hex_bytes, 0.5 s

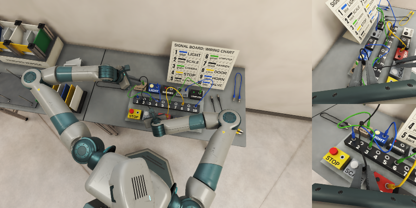R -26 1090 338, -15 81 56, 97 0 26, 13. L -109 952 498, 52 82 24, 42 0 -91, 13. Base. Camera 1157, 0 94 35, 100 0 0

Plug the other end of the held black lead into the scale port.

82F8017B080780B802D0D7B18B98187CB7FD842FFF800800800
